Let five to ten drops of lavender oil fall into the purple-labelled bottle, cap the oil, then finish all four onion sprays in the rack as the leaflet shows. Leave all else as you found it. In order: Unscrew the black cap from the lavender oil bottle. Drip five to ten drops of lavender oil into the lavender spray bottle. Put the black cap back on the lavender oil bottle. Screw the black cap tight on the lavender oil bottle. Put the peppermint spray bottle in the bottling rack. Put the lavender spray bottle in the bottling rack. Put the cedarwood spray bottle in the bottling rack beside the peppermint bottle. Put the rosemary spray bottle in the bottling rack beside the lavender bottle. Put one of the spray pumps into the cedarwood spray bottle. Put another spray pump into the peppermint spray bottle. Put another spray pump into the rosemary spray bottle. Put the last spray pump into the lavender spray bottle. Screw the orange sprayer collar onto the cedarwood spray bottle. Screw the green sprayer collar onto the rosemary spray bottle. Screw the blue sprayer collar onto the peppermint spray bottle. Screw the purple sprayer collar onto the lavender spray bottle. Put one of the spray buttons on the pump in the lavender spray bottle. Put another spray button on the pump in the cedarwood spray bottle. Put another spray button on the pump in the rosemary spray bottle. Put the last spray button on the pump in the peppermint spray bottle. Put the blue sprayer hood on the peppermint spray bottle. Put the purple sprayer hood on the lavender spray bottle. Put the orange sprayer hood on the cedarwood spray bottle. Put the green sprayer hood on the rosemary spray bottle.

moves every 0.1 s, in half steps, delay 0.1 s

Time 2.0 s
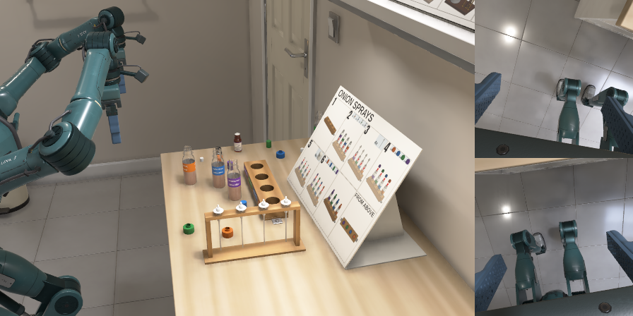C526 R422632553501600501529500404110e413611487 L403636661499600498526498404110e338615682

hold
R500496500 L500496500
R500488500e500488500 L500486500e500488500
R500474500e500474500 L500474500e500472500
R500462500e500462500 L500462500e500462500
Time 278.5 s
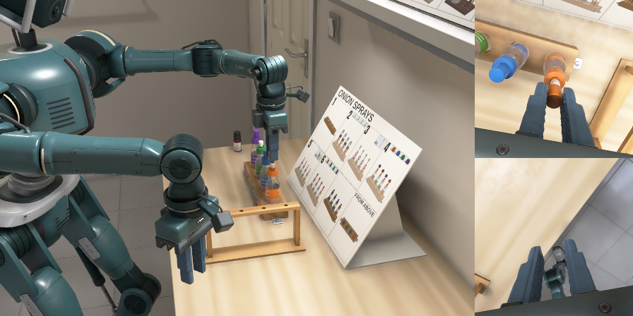C526 R476647429501600500448500415024e401587436 L517646542499600498520498402016e477602606

L500504497
L500508497
L500510497
L500510500
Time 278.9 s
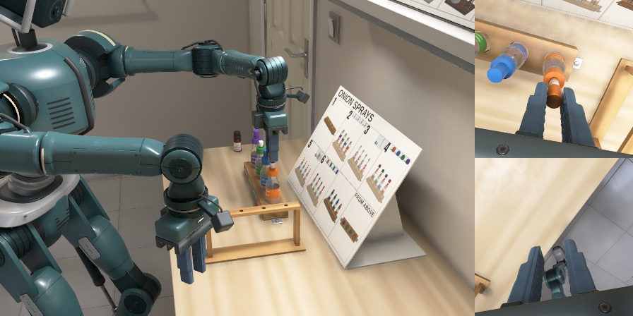C526 R476647429501600500448500415024e401587436 L516646542499600498520498402016e477603606

L500512500
L500512500
L500512500
L500510500
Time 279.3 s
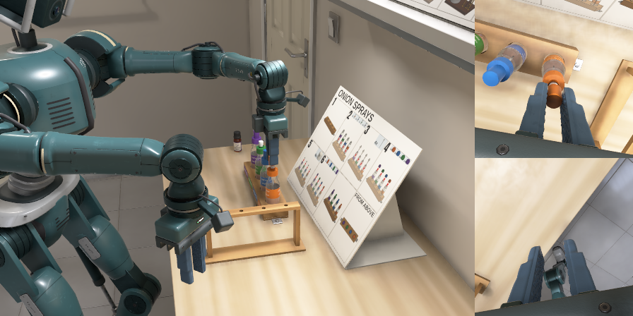C526 R476647429501600500448500415024e401587436 L517649542499600498520498402016e477604606

L500510500
L500510500
L500510500
L500512500
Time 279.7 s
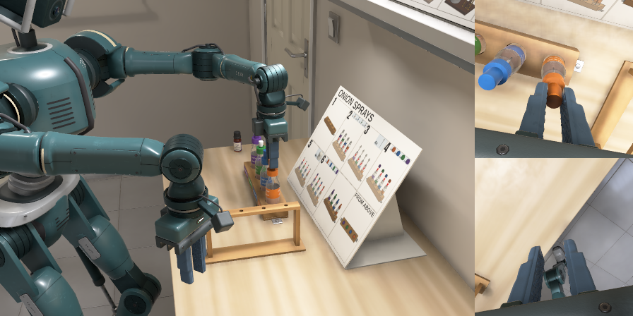C526 R476647429501600500448500415024e401587436 L516651542499600498520498402016e477605606

L500516500
L502512501
L500500500
hold
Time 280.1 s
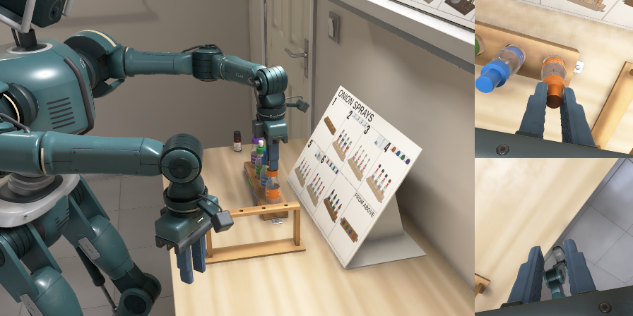C526 R476647429502600499448500415024e401587436 L517652542499600498520498402016e477605606

hold
hold
hold
hold
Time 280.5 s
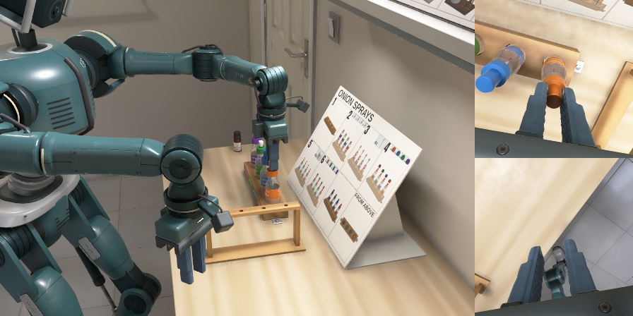C526 R476647429501600500448500415024e401587436 L517652542499600498520498402016e477605606

hold
L500500500500500500515
L500500500500500500513
hold
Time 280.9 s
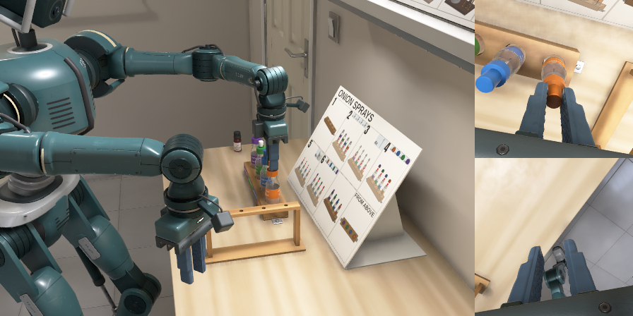C526 R476647429501600500448500415024e401587436 L517652542499600498520498402016e477605606

hold
L500496500
L500482500
L500464500
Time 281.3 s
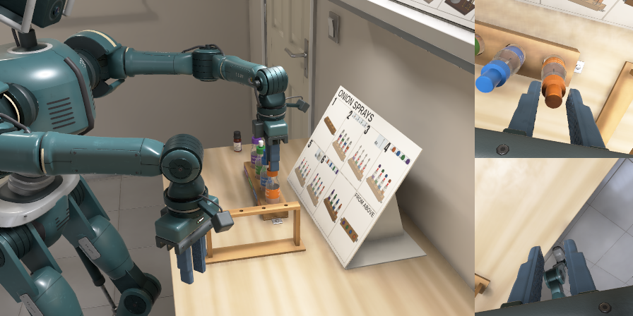C526 R476647429501600500448500415024e401587436 L517652542499600498520498402029e477605606

L500448513
L499440533500500500505
L500456564
L503480589
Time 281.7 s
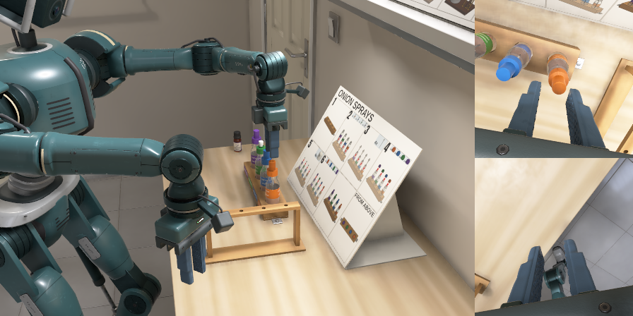C526 R476647429501600500448500415024e401587436 L516642544499600498520498402030e477601609

L504504603
L505518606
L504524608
L502526609
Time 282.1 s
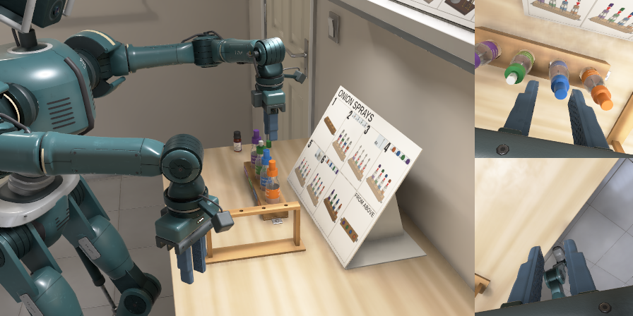C526 R476647429501600500448500415024e401587436 L517641565499600498520498402034e475601627

L502524607
L502524604
L504524603
L508524606
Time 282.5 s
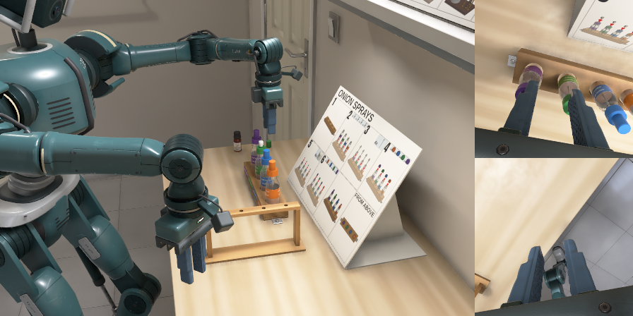C526 R476647429501600500448500415024e401587436 L517646587499600498520498402034e469604645

L508524609
L507524610
L504526608
L504526603
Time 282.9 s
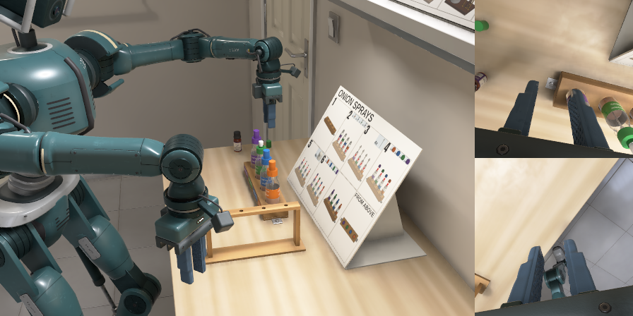C526 R476647429501600500448500415024e401587436 L519651610499600498520498402034e461606659

L504530601
L504534601
L504548588
L503562569
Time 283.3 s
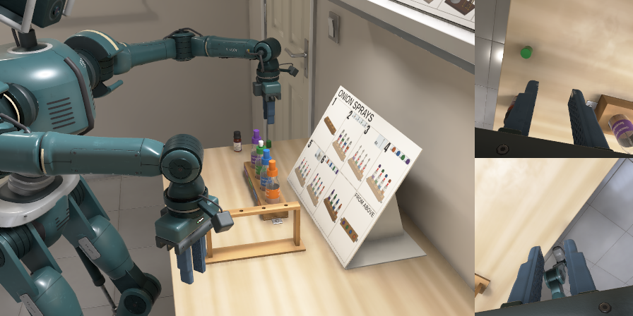C526 R476647429502600500448500415024e401587436 L519658631499600498520498402034e453607668

L502560540
L501548518
L500526503
hold
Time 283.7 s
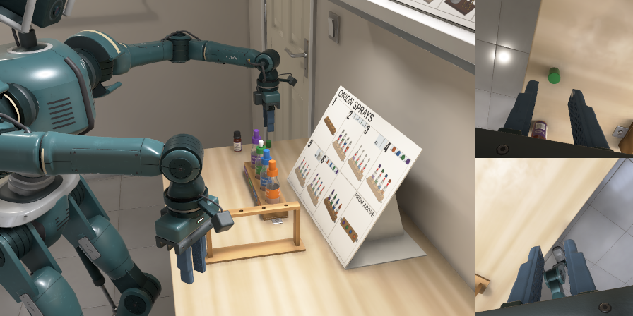C526 R476647429501600500448500415024e401587436 L520669641499600498520498402034e450609670

L501502498
hold
L500500500
hold
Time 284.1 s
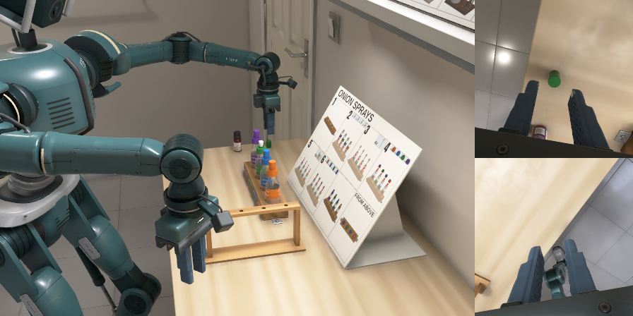C526 R476647429501600500448500415024e401587436 L520671641499600498520498402034e450610670

hold
hold
L500512500e501492498
L498526499e502498497
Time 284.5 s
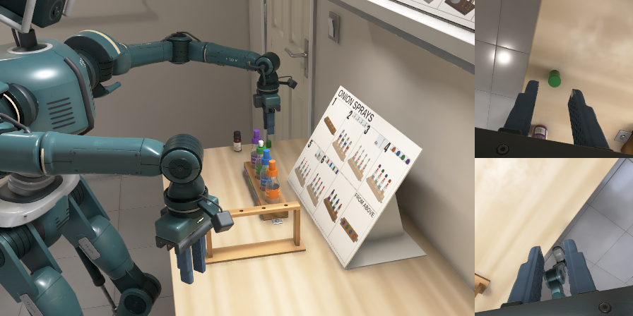C526 R476647429501600500448500415024e401587436 L520670641499600498520498402034e450610670

L500540497
L498544499
L498540499
L498532499
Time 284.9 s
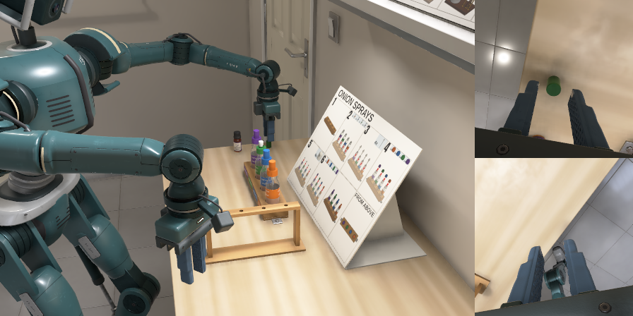C526 R476647429501600500448500415024e401586436 L520678641499600498520498402034e450611669

L498520499
L500510500
hold
hold
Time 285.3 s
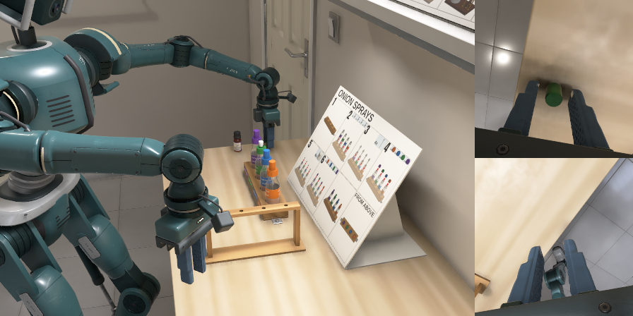C526 R476647429501600500448500415024e401586436 L519682640499600498520498402034e451612669

L498500499500500500466
hold
hold
hold
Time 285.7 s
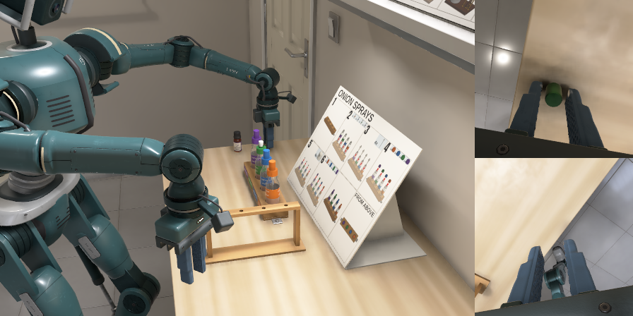C526 R476647429501600500448500415024e401586436 L519682640499600498520498402023e451612669

hold
hold
hold
hold
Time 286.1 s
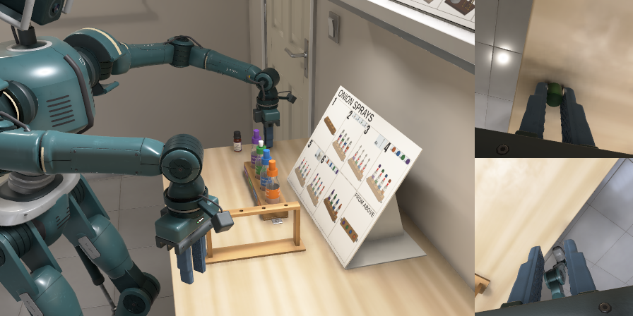C526 R476647429501600500448500415024e401586436 L519682640499600498520498402016e451612669

hold
L500478500
L498454499
L498428483
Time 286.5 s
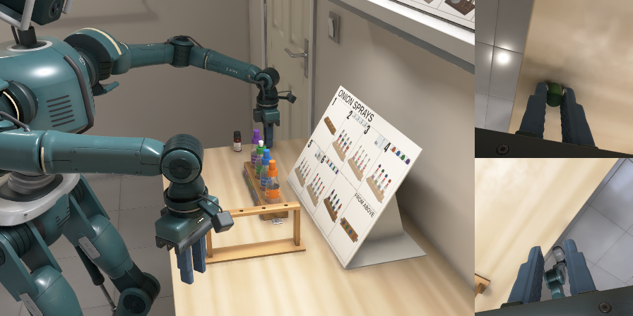C526 R476647429501600499448500415024e401586436 L519681640499600498520498402016e450612669

L494412462
L492410443
L489418430
L489426417
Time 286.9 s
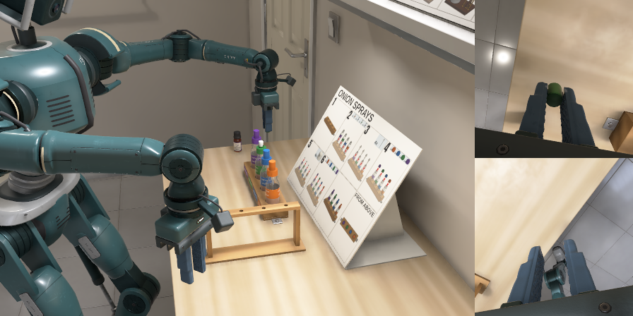C526 R476647429501600499448500415024e401586436 L518664634499600498520498402016e451608669

L488432409
L488438403
L486446399
L488454396e540486450
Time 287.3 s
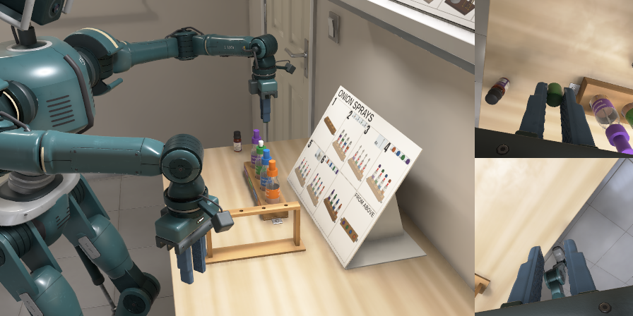C526 R476647429501600499448500415024e401586436 L516650615499600498520498402016e457605663

L488462393e544486438
L486472392e543488437
L484482392
L484492398
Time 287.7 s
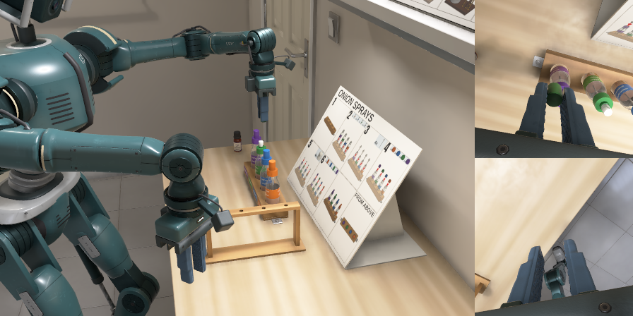C526 R476647429501600499448500415024e401587436 L513641590499600498520499402016e468603647

L488502409
L494522444
L497534475
L499524494
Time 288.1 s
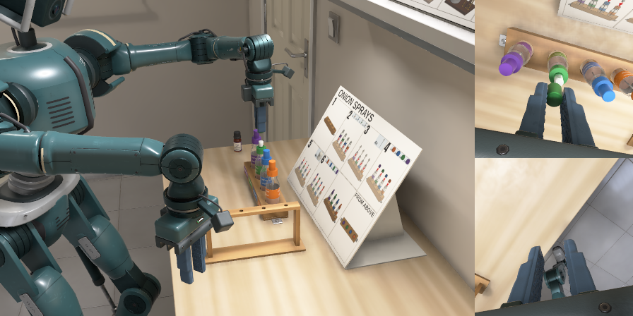C526 R476647429502600500448500415024e401586436 L511642575499600498520499402016e472603639

hold
L500500500
hold
hold
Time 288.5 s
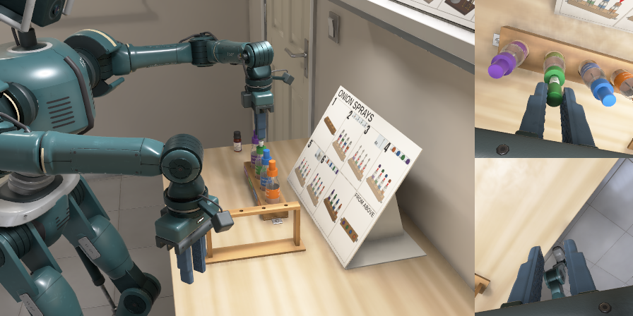C526 R476647429501600500448500415024e401586436 L511645574499600498520498402016e472604639

hold
hold
hold
L500502500
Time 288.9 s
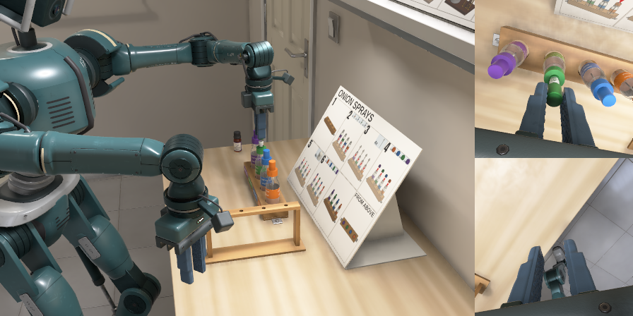C526 R476647429501600500448500415024e401586436 L511645574499600498520498402016e472604639

L500504500
L500508500
L500510500
L502512501
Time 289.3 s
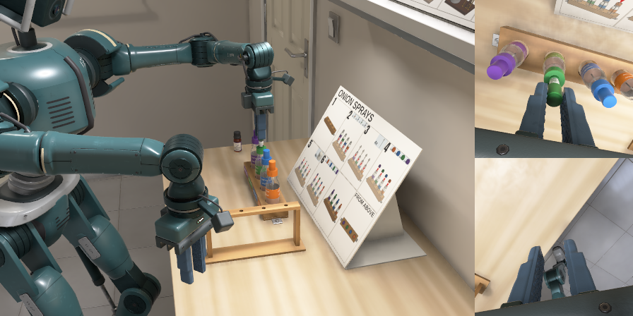C526 R476647429501600500448500415024e401586436 L511646574499600498520498402016e472605639

L502510501
L500510500
L500510500
L500512500
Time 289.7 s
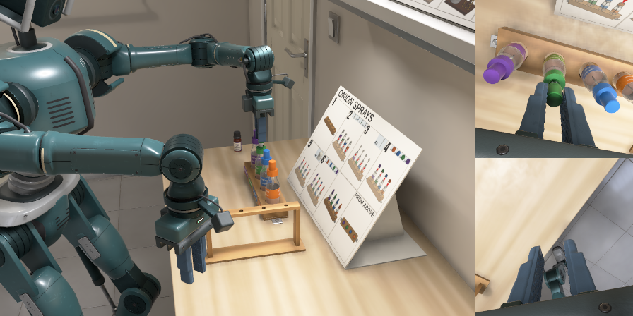C526 R476647429501600500448500415024e401586436 L511648574499600498520498402016e472606639

L500512500
L500512500
L500510500
L500510500
